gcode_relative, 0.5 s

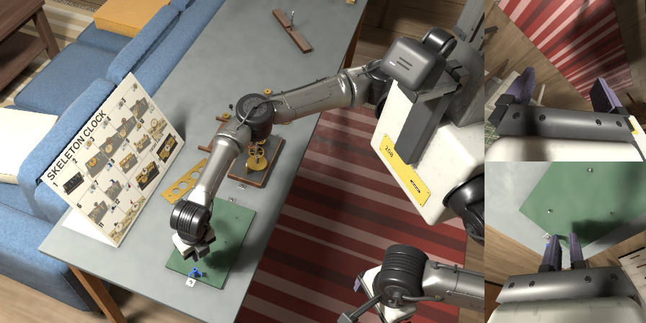R 659 -31 881, -1 0 -100, -96 -26 1, 16. L 378 311 1086, 0 0 -100, 0 -100 0, 94. Base. Camera 731 486 1946, -22 -56 -80, -93 36 0

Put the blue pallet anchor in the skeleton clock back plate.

T1 G91 G1 X14.8 Y17.6 Z-2.7 A0.0 B-0.1 C-1.4 S16.4
